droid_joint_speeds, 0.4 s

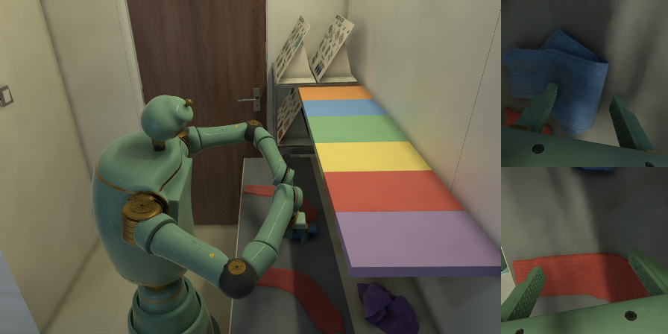R joints 89 37 -75 107 122 -105 14, 479 -104 974, 2 25 -97, 100 -4 1, 100. L joints 100 26 -103 99 107 -89 11, 509 91 892, 14 0 -99, -99 1 -14, 64. Torso joints 289. Base. Camera 401 -1029 1767, -3 87 -49, 100 1 -3

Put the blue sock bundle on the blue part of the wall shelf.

[0.00, 0.00, 0.00, 0.00, 0.00, 0.00, 0.00, 0.09, -0.09, -0.04, -0.02, -0.07, -0.10, 0.06, -0.03, 0.42, 0.000, 0.000, 0.000, 0.000]
